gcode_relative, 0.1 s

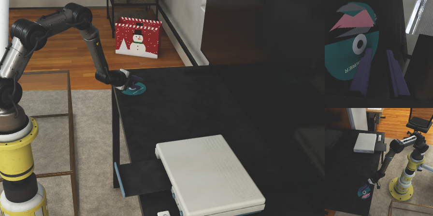R 485 400 27, 67 56 -49, 38 32 87, 23. Camera 221 -1051 865, 21 81 -55, 97 -22 6

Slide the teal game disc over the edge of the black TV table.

G91 G1 X-5.5 Y1.3 Z-1.1 A-0.4 B0.2 C1.5 S23.9
